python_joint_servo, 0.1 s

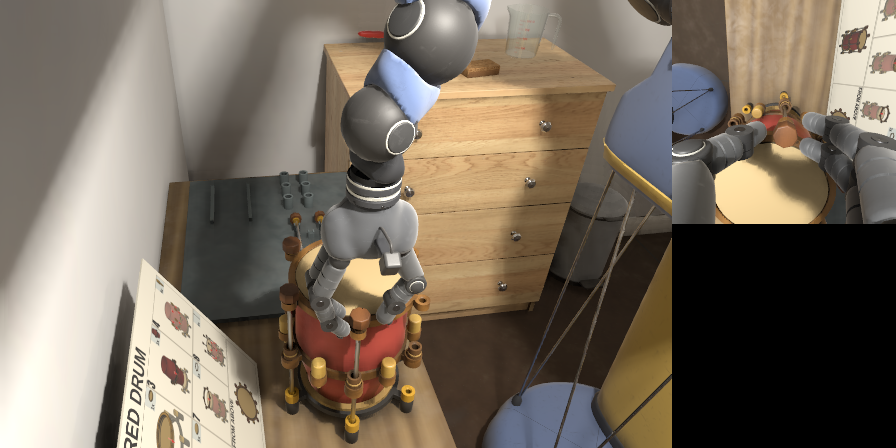R joints 132 -14 -144 95 -23 35 -157, 735 181 278, 1 0 -100, 100 -4 1, 37, tips 0 -30 177, 15 29 178, -15 29 178. Torso joints 738. Base. Camera 889 672 782, -19 -79 -58, -98 21 3
arm.servo_j([2.298, -0.237, -2.510, 1.667, -0.404, 0.604, -2.745])
arm.gripper.move(0.037)
arm.move_thumb(0.000, -0.030, 0.177)
arm.move_index(0.015, 0.029, 0.178)
arm.move_middle(-0.015, 0.029, 0.178)
torso.move(0.738)
base.move(0.000, 0.000, 0.000)

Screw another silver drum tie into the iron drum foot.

arm.gripper.move(0.034)
arm.move_thumb(0.000, -0.027, 0.177)
arm.move_index(0.015, 0.026, 0.178)
arm.move_middle(-0.015, 0.026, 0.178)
